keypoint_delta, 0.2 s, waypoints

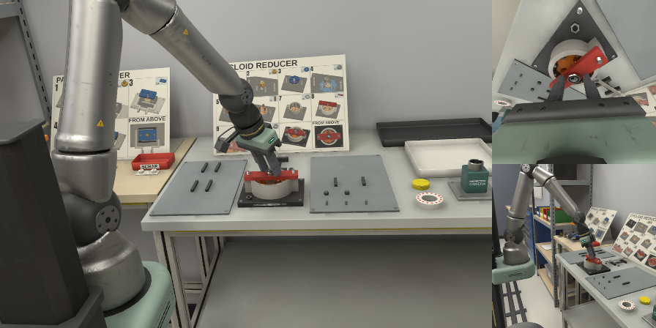R 16 449 1031, 28 93 25, -67 -1 75, 36. Base. Camera 518, -4 39 92, 100 10 0

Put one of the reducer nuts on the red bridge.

R500483502500500500500500500 B500500500
